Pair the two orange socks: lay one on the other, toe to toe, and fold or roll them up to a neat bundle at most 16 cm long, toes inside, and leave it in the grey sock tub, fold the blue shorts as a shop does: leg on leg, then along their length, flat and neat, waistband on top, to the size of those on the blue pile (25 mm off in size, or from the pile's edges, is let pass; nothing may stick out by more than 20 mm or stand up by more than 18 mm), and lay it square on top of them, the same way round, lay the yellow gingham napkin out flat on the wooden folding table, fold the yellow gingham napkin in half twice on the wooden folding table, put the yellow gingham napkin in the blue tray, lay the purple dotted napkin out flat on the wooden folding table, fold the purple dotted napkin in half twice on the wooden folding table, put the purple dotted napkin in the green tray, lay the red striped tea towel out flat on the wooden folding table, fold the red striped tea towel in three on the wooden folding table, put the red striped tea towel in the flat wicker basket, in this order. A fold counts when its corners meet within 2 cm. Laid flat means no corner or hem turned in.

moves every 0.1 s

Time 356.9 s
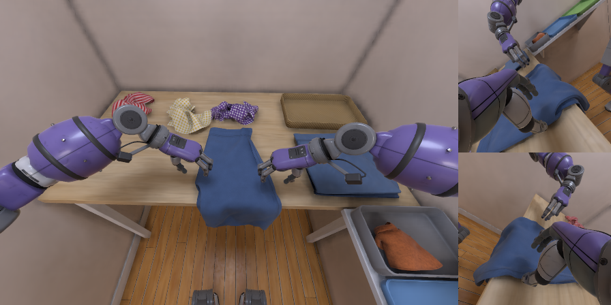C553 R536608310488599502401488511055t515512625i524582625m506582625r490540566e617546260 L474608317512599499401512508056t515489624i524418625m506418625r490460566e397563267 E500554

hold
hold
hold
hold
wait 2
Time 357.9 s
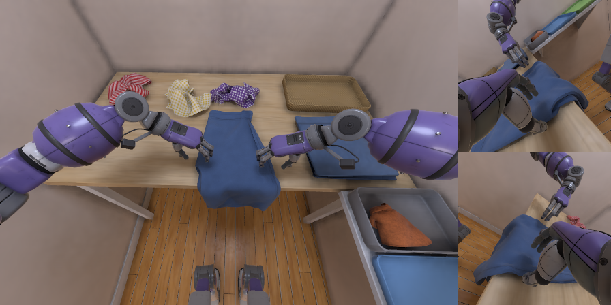C557 R535613311487599501401487510055t515512625i524582625m506582625r490540566e616548262 L474612318513599499401513508056t515489624i524418625m506418625r490460566e398565267 E500557

R500518500500498501500 L501518498500500499500e501504498
R500516500 L501516498
R500514500 L500514499
R500511500 L500512500
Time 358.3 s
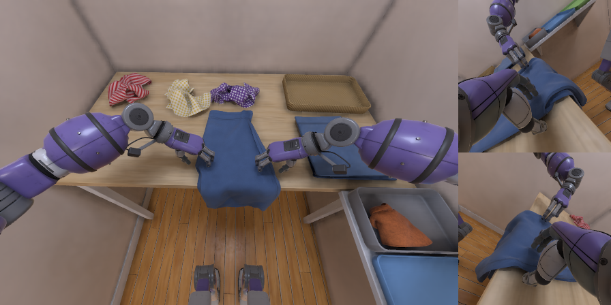C557 R535620311486599501401486508055t515512625i524582625m506582625r490540566e614551262 L474619317514599499401514508056t515489624i524418625m506418625r490460566e399567266 E500557

R501510500 L499510500
R501509500 L500509500
R500505500 L500506500
hold
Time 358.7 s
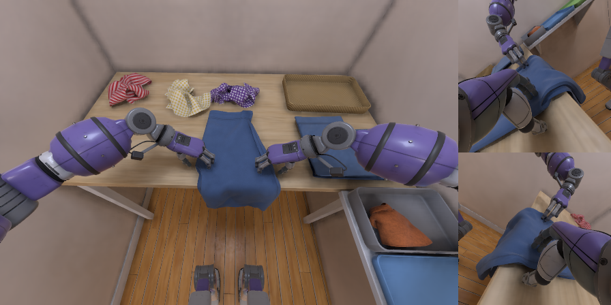C557 R535623311486599501401486508056t515511624i524582625m506582625r490540566e614553262 L474623317514599499401514508056t515489624i524418625m506418625r490460566e400568266 E500557

Rt499500500
hold
Rt499504500i500497500m500497500 L501502500t500496500i500503500m500503500
R497503501500500502500t500510500i500492500m500492500 L503503500500500497500t500491500i500508500m500509500
R493503501500500504500t500512500i500488500m500488500 L505503500499500495500t500487500i500512500m500512500
